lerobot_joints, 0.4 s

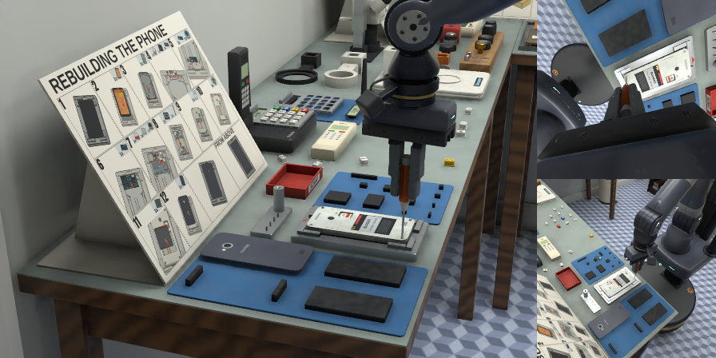R joints -9 19 99 0 61 -74, 428 57 95, 0 0 -100, 99 -13 0, 13. Torso joints 380. Base. Camera 254 1055 537, 32 -86 -39, -94 -34 -2
{"j1.pos": -8.6, "j2.pos": 19.3, "j3.pos": 99.3, "j4.pos": 0.3, "j5.pos": 61.4, "j6.pos": -73.7, "grip.pos": 12, "t1.pos": 380.1, "forward.pos": 0.0, "left.pos": 0.0, "turn_left.pos": 0.0}

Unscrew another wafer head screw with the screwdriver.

{"j1.pos": -8.7, "j2.pos": 19.7, "j3.pos": 99.2, "j4.pos": 0.2, "j5.pos": 61.2, "j6.pos": -125.4, "grip.pos": 0, "t1.pos": 379.8, "forward.pos": 0.0, "left.pos": -0.2, "turn_left.pos": 0.0}
